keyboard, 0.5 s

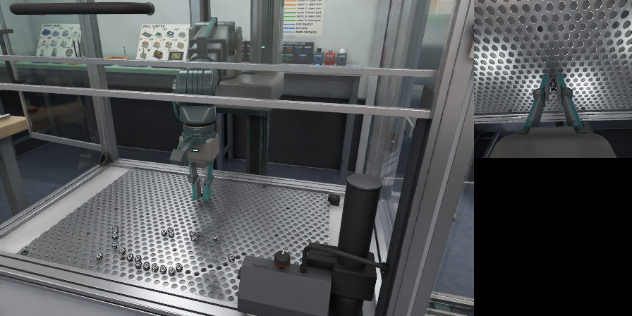R -78 358 646, 0 100 0, -96 0 28, 11. Camera 382, 0 39 92, 100 0 0

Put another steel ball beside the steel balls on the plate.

> f3 z8
